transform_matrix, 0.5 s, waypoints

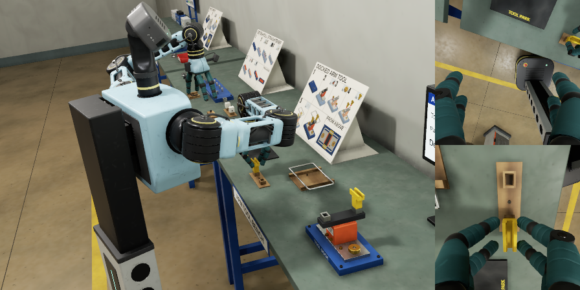R 438 96 60, 0 0 -100, -95 31 0, 21, tips 19 -17 131, 19 20 131, -19 21 131, -19 -21 131. L 380 328 280, 0 0 -100, 0 -100 0, 112, tips 19 66 131, 19 -66 131, -19 -66 131, -19 66 131. Base. Camera -408 -1186 807, 44 80 -40, 85 -52 -12
right matrix: -0.305 -0.952 0.002 0.438 -0.952 0.305 -0.005 0.096 0.004 -0.003 -1.000 0.060; gripper: 0.021; thumb: 0.019 -0.017 0.131; index: 0.019 0.020 0.131; middle: -0.019 0.021 0.131; ring: -0.019 -0.021 0.131
left matrix: 1.000 0.000 -0.001 0.380 0.000 -1.000 0.000 0.328 -0.001 0.000 -1.000 0.280; gripper: 0.112; thumb: 0.019 0.066 0.131; index: 0.019 -0.066 0.131; middle: -0.019 -0.066 0.131; ring: -0.019 0.066 0.131
base: 0.000 0.000 0.000

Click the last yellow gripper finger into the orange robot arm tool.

right gripper: 0.014; thumb: 0.019 -0.013 0.131; index: 0.019 0.017 0.130; middle: -0.019 0.019 0.131; ring: -0.019 -0.012 0.131
left matrix: 1.000 0.000 -0.003 0.380 0.000 -1.000 0.001 0.328 -0.003 -0.001 -1.000 0.280
